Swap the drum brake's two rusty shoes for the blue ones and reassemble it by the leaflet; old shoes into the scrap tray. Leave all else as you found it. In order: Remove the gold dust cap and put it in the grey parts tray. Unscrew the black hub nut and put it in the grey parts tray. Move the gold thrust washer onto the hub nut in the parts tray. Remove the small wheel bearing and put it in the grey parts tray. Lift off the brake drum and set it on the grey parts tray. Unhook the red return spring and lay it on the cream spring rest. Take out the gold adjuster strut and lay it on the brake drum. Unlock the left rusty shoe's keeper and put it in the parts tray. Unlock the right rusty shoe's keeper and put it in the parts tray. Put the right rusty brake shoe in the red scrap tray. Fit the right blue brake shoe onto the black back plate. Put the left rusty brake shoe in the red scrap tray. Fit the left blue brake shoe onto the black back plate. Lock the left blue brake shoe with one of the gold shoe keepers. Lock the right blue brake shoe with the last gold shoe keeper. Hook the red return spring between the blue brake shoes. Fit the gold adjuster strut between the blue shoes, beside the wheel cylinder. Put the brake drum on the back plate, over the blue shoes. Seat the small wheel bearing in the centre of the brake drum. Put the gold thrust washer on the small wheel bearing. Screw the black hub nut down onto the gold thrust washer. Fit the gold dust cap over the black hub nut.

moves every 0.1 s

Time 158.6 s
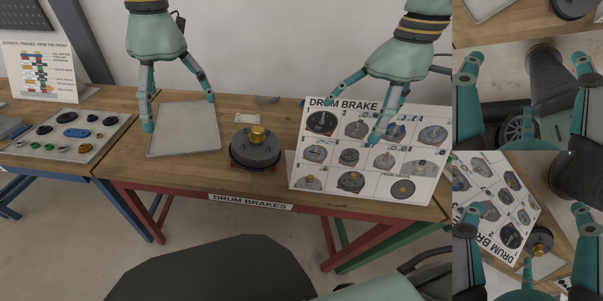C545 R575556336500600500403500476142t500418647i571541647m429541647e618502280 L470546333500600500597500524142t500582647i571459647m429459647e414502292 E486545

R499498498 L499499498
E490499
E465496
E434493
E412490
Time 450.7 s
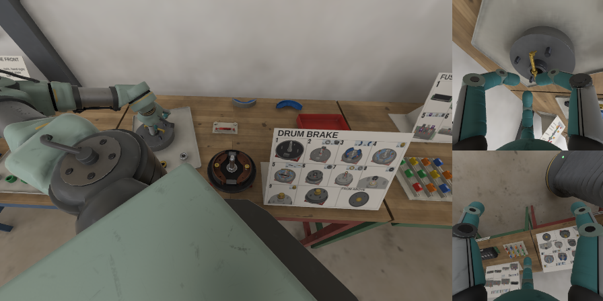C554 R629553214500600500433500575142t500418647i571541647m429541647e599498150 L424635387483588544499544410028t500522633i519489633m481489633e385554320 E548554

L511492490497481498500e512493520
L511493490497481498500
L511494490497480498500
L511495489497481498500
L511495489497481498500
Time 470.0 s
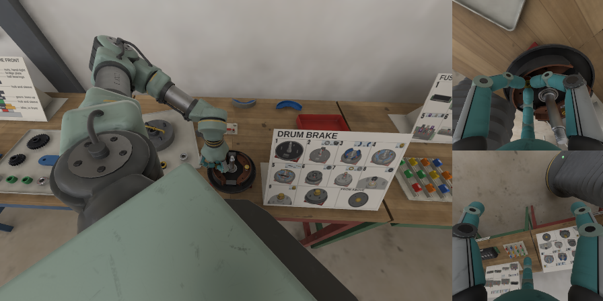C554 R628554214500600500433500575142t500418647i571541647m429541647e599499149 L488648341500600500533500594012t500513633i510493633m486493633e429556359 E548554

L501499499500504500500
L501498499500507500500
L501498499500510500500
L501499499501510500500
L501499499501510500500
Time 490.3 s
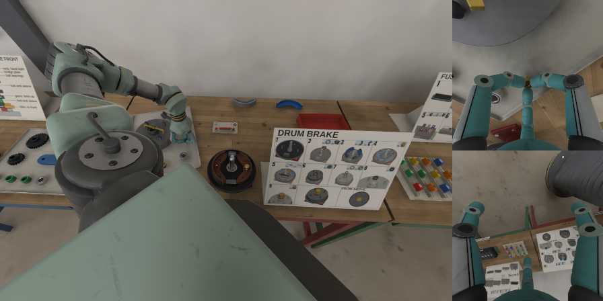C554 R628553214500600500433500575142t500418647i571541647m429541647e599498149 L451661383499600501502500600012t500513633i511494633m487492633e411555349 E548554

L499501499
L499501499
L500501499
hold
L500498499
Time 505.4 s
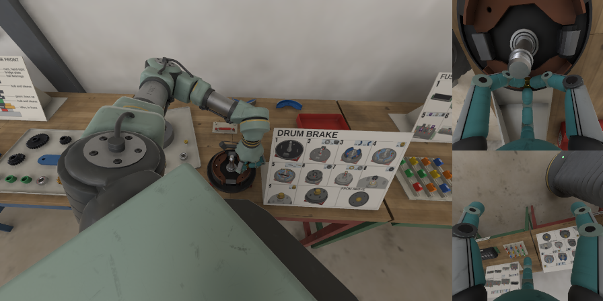C554 R628553214500600500433500575142t500418647i571541647m429541647e599499149 L517647340500600499455500589012t500513633i512494633m487492633e453570364 E548554

L500499500500458500500e499507498
L500499500501458500500
L500499500501461500500
L499499500500473500500
hold
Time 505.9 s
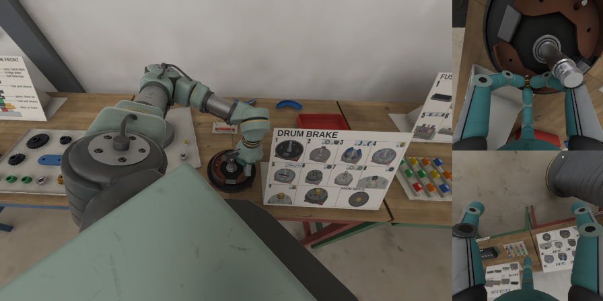C554 R628553214500600500433500575142t500418647i571541647m429541647e599499149 L517647340500600499415500553012t500513633i512494633m487492633e452574363 E548554

hold
Lt500494495i490504493m509506493
Lt500493495i488504492m511507492
Lt500492494i487505491m512508491
Lt500491493i486506490m513509490
hold
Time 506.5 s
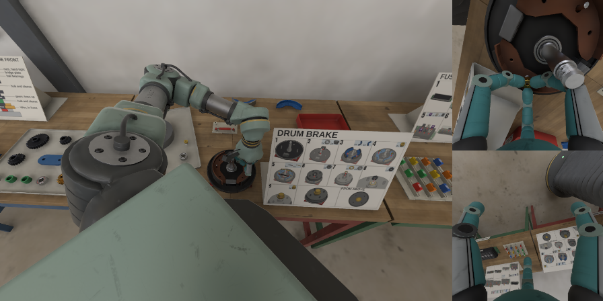C554 R628553214500600500433500575142t500418647i571541647m429541647e599499150 L517647340500600499414500552012t500513633i512493633m487493633e452574363 E548554

hold
L500498501
L499495501
L499493500
L499491500
L499492500t500491494i487505491
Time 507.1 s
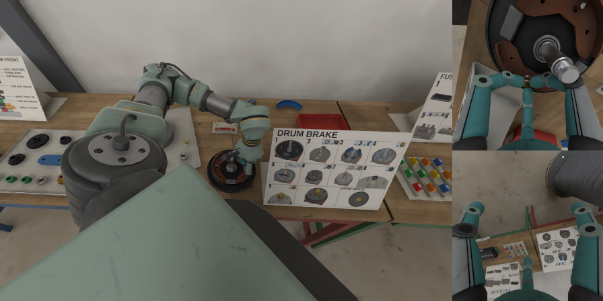C554 R628553214500600500433500575142t500418647i571541647m429541647e599499149 L517645340500600499414500552012t500513633i512493633m487493633e452573363 E548554

L499492499t500494496i490503494m510507493
L499492499
L499492499
L499492500
L499492500
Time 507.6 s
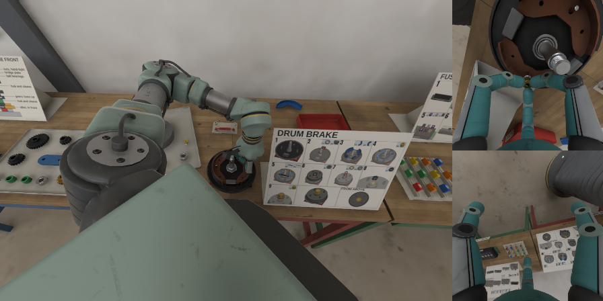C554 R628553214500600500433500575142t500418647i571541647m429541647e599499149 L517643340500600499414500552012t500513633i511493633m486493634e452572363 E548554

L499493500
L499496499
hold
hold
L499489499
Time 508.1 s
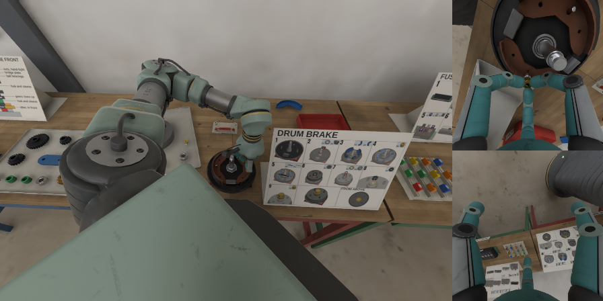C554 R628553214500600500433500575142t500418647i571541647m429541647e599499149 L517641340500600499414500552012t500513633i511493633m486493634e452571363 E548554

L499478500i491504494m511506492
L497464503
L494457507
L486463518
L479474530
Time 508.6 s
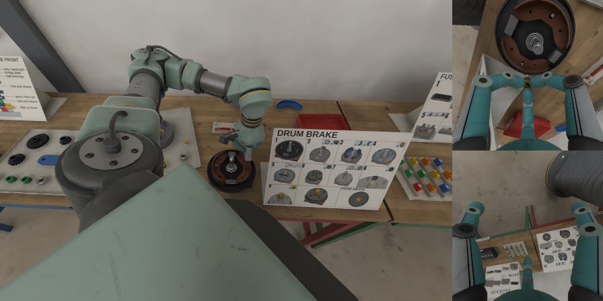C554 R628553214500600500433500575142t500418647i571541647m429541647e598499149 L514626344500600499414500552012t500513633i511493633m486493634e448564364 E548554

L472487539500501500500
L470493543500502500500
L468498544501505500500
L468500544501506500500
L465504541501507500500
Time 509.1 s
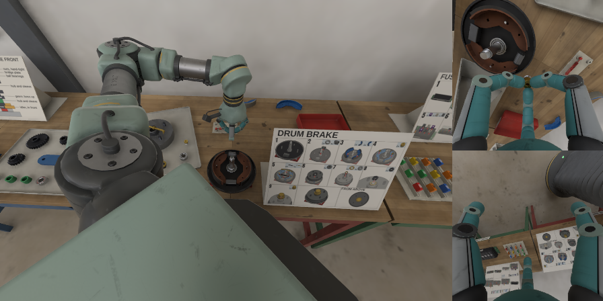C554 R628553214500600500433500575142t500418647i571541647m429541647e599499149 L502625363500600500418500557012t500513633i511493633m486493634e433558361 E548554

L462507536500507500500
L458510531500508500500i492504495m512506491
L456512528501508500500
L454513526501508500500
L454514524501507500500
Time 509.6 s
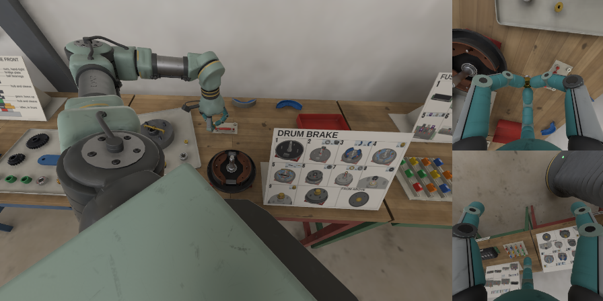C554 R628553214500600500433500575142t500418647i571541647m429541647e599499149 L483630377500600500425500566012t500513633i512493633m487493633e420555355 E548554

L454514523500507500500
L455514523500508500500
L455515523500508500500
L456515522501508500500
L456515522501507500500
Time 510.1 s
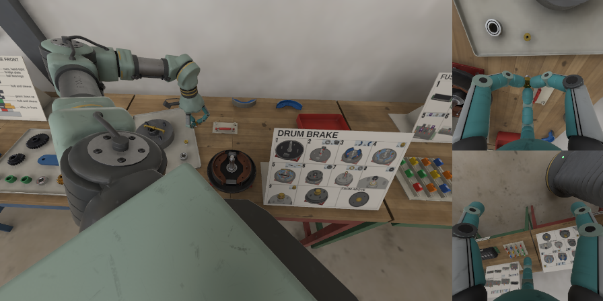C554 R628553214500600500433500575142t500418647i571541647m429541647e599499149 L464637388500600500433500575012t500513633i512493633m487493633e411552349 E548554

L457516522501507500500
L460521521501507500500
L464528517501508500500
L476538511501507500500
L487545504500505500500t500493495i489504492m512507490
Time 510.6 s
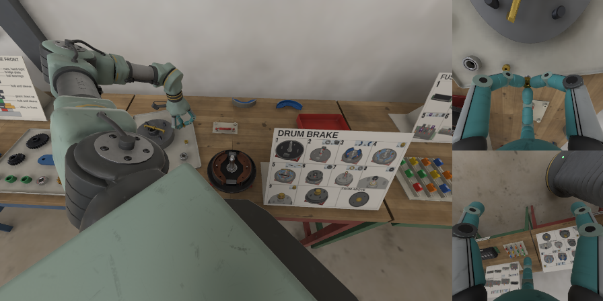C554 R628553214500600500433500575142t500418647i571541647m429541647e599499149 L449650396500600500442500581012t500513633i512493633m487493633e410553348 E548554

L495541501500503500500t500494496i490504493m511507491
L498530499t500493495i489505492m513507490
L499516499t500492494i488505491m514508489
Lt500494496i491504494m511506492
hold
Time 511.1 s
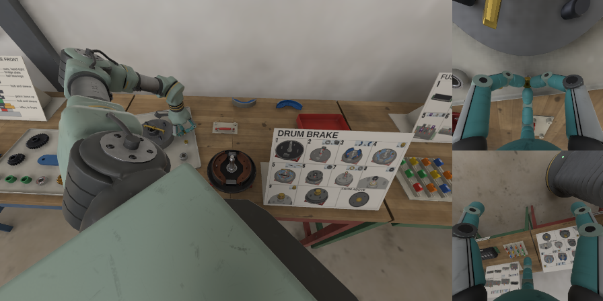C554 R628553214500600500433500575142t500418647i571541647m429541647e599499149 L448661396500600500443500582012t500513633i512493633m487493633e414559351 E548554

L500498499
hold
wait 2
L500499500
hold
L500500499
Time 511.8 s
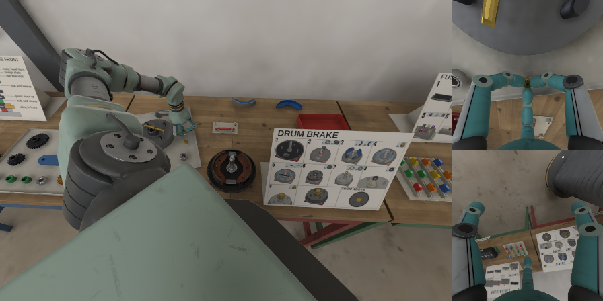C554 R628553214500600500433500575142t500418647i571541647m429541647e599499149 L448661396500600500443500582012t500513633i512493633m487493633e414559351 E548554

L499500499
L499500499i490503493m510507492
L499500499
L500500499
L500500499
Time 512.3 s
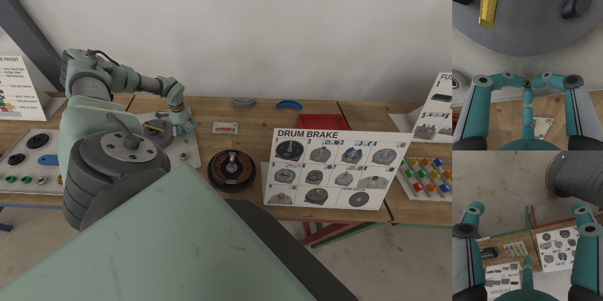C554 R628553214500600500433500575142t500418647i571541647m429541647e599499149 L448662396500600500443500582012t500513633i512493633m487493633e414559351 E548554

L499500499
L499500499
L499500499
L500500499
L500500499
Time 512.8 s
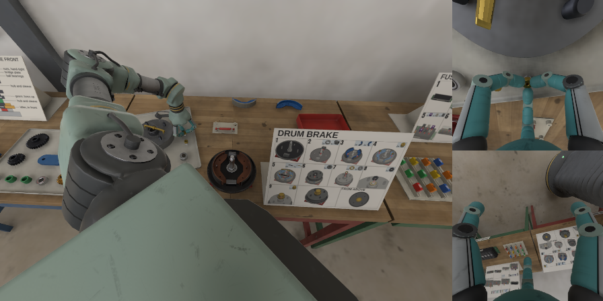C554 R628553214500600500433500575142t500418647i571541647m429541647e599499149 L448662396500600500443500582012t500513633i512493633m487493633e415559351 E548554

L501500499
L500501499
L500501499
hold
L500498499t500493496i490504493m512507491
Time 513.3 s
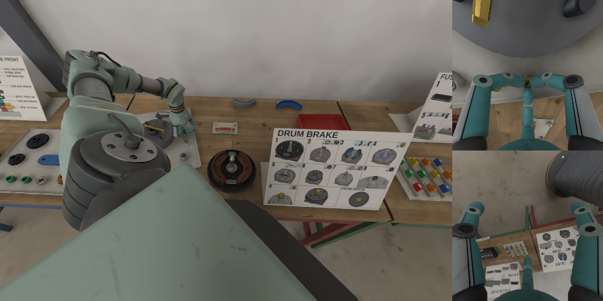C554 R628553214500600500433500575142t500418647i571541647m429541647e599499149 L448663396500600500443500582012t500513633i512493633m487493633e415560352 E548554

hold
hold
Lt500493495
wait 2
Lt500496498i495502497m506504496
Lt500500501i499500500m501500500
Lt500502500i501499500m499499500
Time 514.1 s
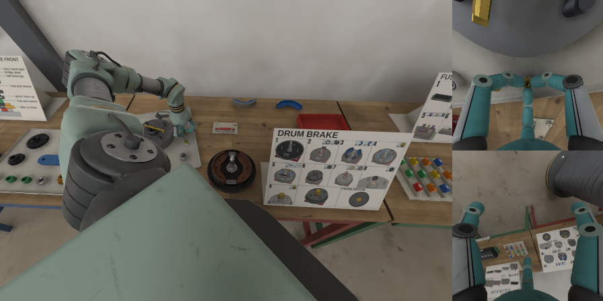C554 R628553214500600500433500575142t500418647i571541647m429541647e599499149 L448663396500600500443500582012t500513633i512493633m487493633e415560351 E548554

Lt500503500i503498500m497498500
L500499498t500505500i504498500m496498500
Lt500508500i507496500m494497500
Lm496497500
hold
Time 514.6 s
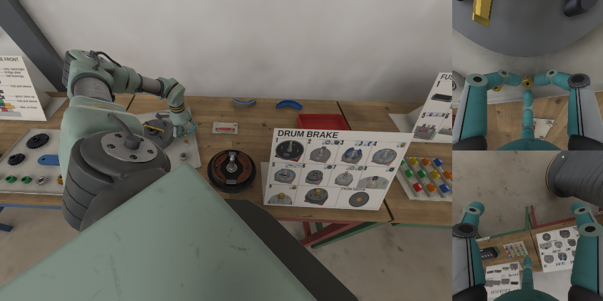C554 R628553214500600500433500575142t500418647i571541647m429541647e599499149 L448663396500600500443500582026t500521633i518490633m481490633e415560351 E548554

hold
hold
Lt500500499
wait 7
L499488498
L499477498
L501462498
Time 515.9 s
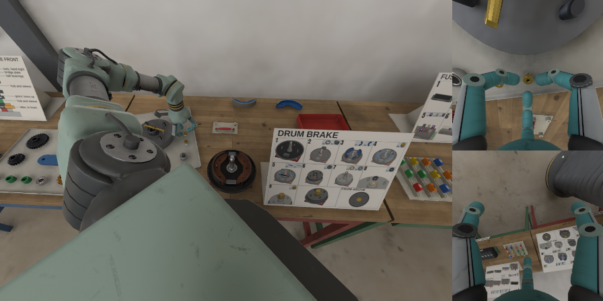C554 R628553214500600500433500575142t500418647i571541647m429541647e599499149 L448658396500600500443500582029t500522632i520489633m481489633e414558351 E548554

L507454495
L516453491
L526456486
L534461483
L536464482
